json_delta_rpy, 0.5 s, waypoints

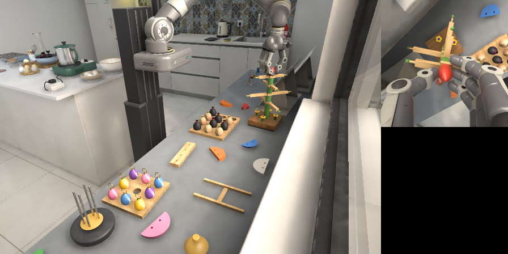R 592 214 1107, 0 0 -100, -66 -75 0, 24, tips 0 -22 175, 30 18 177, 0 25 178, -30 19 177. Base. Camera 840 -1044 1451, -45 76 -48, 87 49 -3

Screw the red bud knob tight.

{"arm": {"position": {"x": -0.1, "y": -1.3, "z": -1.1}, "rotation": {"roll": -0.2, "pitch": 0.3, "yaw": -55.6}, "grip": 0.06, "thumb": {"thumb_x": 0.0, "thumb_y": 6.0, "thumb_z": -2.0}, "index": {"index_x": 0.0, "index_y": 0.1, "index_z": 0.1}, "middle": {"middle_x": 0.0, "middle_y": -6.9, "middle_z": -1.9}, "ring": {"ring_x": 0.0, "ring_y": 0.1, "ring_z": 0.1}}, "base": {"forward": -0.1, "left": 0.0, "turn_left": 0.0}}
